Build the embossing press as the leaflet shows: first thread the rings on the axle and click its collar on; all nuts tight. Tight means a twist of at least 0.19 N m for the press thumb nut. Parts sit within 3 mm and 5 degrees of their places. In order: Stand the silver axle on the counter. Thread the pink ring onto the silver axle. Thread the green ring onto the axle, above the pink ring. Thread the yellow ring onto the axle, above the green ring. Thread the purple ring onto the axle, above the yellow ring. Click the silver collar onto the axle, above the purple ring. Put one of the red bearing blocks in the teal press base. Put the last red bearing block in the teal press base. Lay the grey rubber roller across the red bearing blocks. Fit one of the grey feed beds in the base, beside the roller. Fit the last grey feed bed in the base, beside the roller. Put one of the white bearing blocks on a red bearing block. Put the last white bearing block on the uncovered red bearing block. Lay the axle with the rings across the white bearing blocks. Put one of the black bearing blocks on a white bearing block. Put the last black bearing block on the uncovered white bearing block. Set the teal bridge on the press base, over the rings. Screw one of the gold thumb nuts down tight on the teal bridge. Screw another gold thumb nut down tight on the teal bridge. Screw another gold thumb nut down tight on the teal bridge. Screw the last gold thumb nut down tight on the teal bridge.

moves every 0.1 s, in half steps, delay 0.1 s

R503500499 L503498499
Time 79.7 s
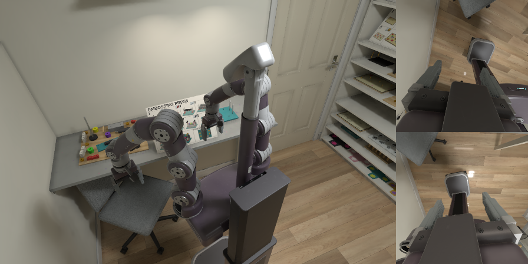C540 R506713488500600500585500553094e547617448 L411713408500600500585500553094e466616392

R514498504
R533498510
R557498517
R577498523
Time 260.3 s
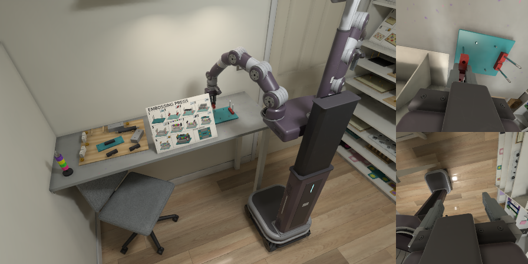C540 R732693613500600500594500534094e695600567 L511742605500600500594500533017e545638567

L501506498
L501504496
L501502496
L501502498
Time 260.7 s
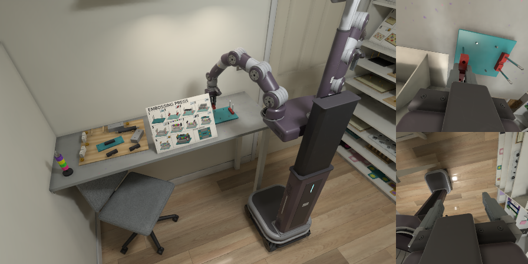C540 R732693613500600500594500534094e695600567 L511743605500600500594500533017e545638567

L501502498
L501502498
L501502498
L501504498
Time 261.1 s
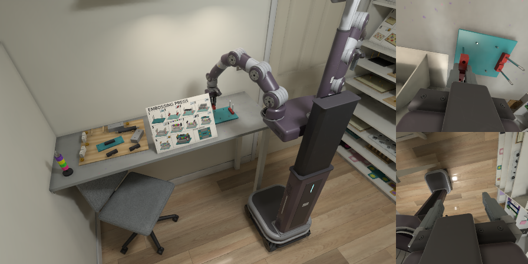C540 R732693613500600500594500534094e695600567 L511744605500600500594500533017e545639568

L501504498
L501502498
L501504498
L501506498
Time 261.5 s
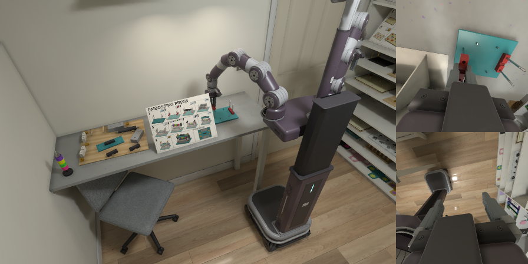C540 R732693613500600500594500534094e695600567 L511745605500600500594500533017e545640568

L501508498
L501510498
L501510498
L501508498
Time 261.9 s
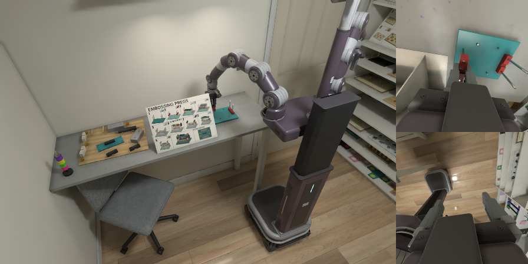C540 R732693613500600500594500534094e695600567 L511748605500600500594500533017e544642568

L501508498
L501508498
L501508498
L501510498
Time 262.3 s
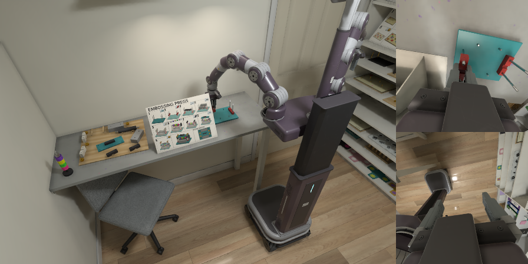C540 R732693613500600500594500534094e695600567 L511750605500600500594500533017e544643569

L499510497
L499508497
L501508498
L501510496
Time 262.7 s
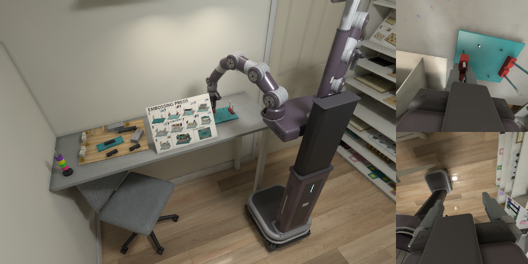C540 R732693613500600500594500534094e695600567 L510752605500600500594500533017e543645569

L501510496
L501508498
L501508498
L501508498
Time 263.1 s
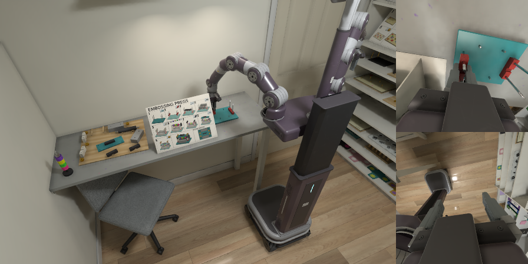C540 R732693613500600500594500534094e695600567 L511755605500600500594500533017e543647570

L501508498
L501510498
L501510498
L501510498
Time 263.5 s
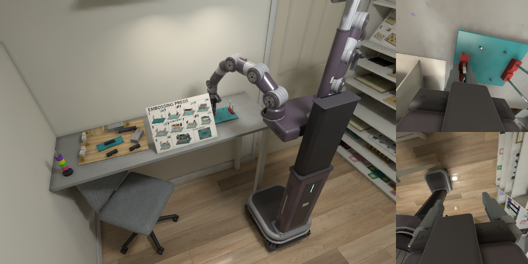C540 R732693613500600500594500534094e695600567 L511757605500600500594500533017e542648570

L501508498
L501508498
L501510498
L501510498
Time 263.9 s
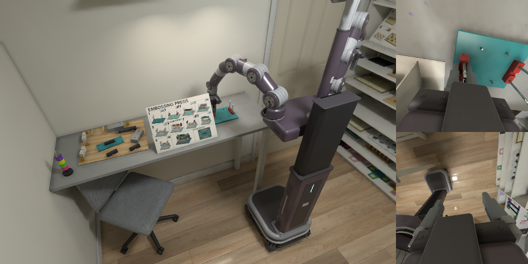C540 R732693613500600500594500534094e695600567 L511760605500600500594500533017e542650571

L501510498
L501508498
L501508498
L501510498
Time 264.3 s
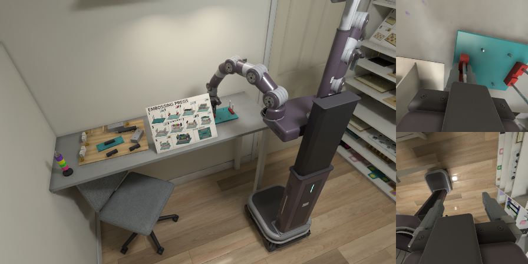C540 R732693613500600500594500534094e695600567 L511762605500600500594500533017e541652571

L501510498
L501508498
L501506498
L501504498
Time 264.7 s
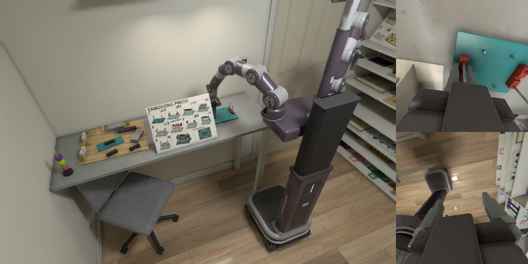C540 R732693613500600500594500534094e695600567 L510765605500600500594500533017e541654572

L501502498
hold
L501500498
hold
hold
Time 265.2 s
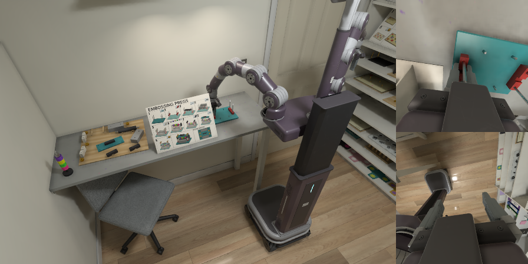C540 R732693613500600500594500534094e695600567 L511765605500600500594500533017e541655572

L501500498
hold
hold
L501500498500500500515
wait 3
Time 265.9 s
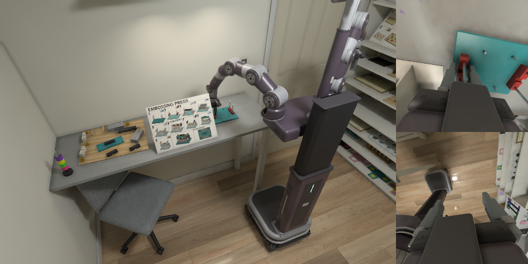C540 R732693613500600500594500534094e695600567 L511765605500600500594500533032e541655572

L501498498
L501494498
L501486498
L501480498
L501470498
L501458498
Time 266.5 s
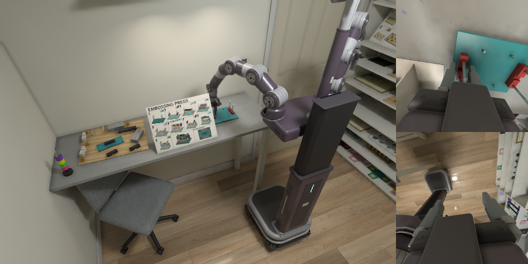C540 R732693613500600500594500534094e695600567 L511762605500600500594500533032e541651571

L501452498
L501450498
L499450497
L499450497
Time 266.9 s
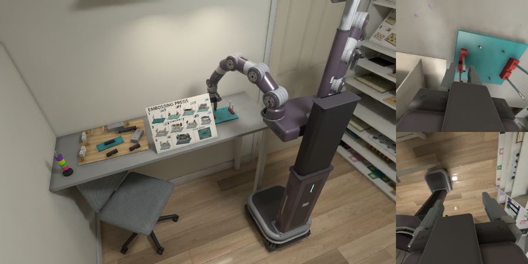C540 R732693613500600500594500534094e695600567 L511752605500600500594500533032e543644569

L501450498
L501450498
L501462498
L501482498
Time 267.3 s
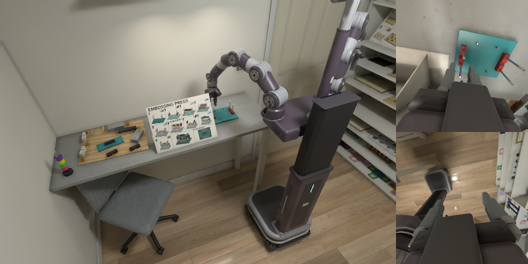C540 R732693613500600500594500534094e695600567 L510741605500600500594500533032e546637567

L501496498
hold
hold
L518488491
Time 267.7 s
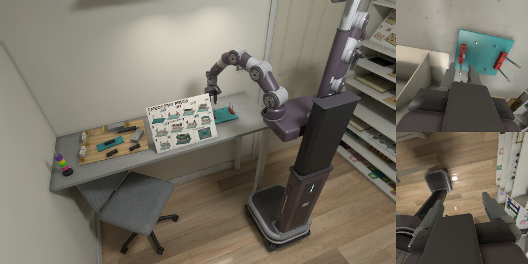C540 R732693613500600500594500534094e695600567 L510740605500600500594500533032e546637567

L537476483
L554464476
L565458469500500500504
L563458455
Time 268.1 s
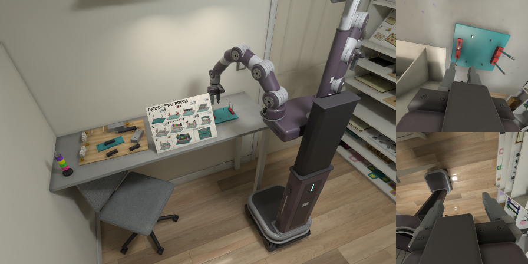C540 R732693613500600500594500534094e695600567 L519735601500600500594500533032e553627563

L555462442
L544468430
L532474420
L525476416
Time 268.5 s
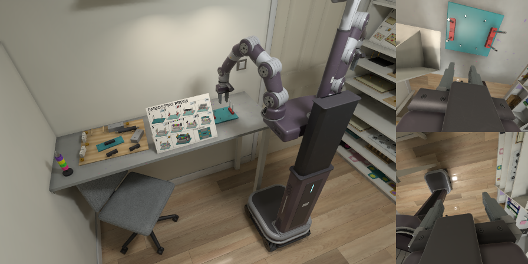C540 R732693613500600500594500534094e695600567 L530727588499600501594500533036e561616552

L524478415499500497504
L524478415
L526480414498500499503
L525478416
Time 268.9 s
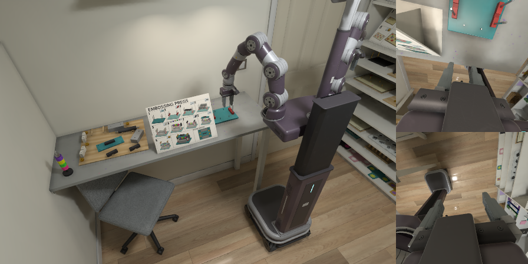C540 R732693613500600500594500534094e695600567 L536723570500600501594499533043e567609540

L522478419
L516484438
L511490459
L504496480
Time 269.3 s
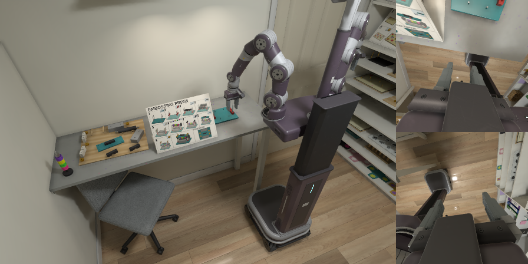C540 R732693613500600500594500534094e695600567 L540719556500600501594500533043e573605531

hold
hold
hold
hold
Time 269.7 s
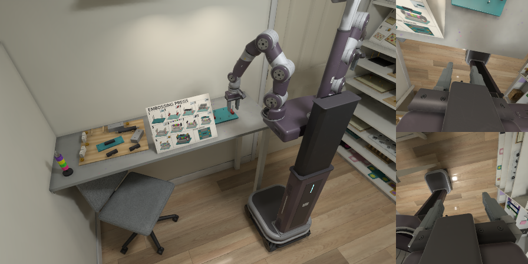C540 R732693613500600500594500534094e695600567 L540719554500600500594500533043e573604531

hold
B500501500
B500505500
B501512500
B502518500
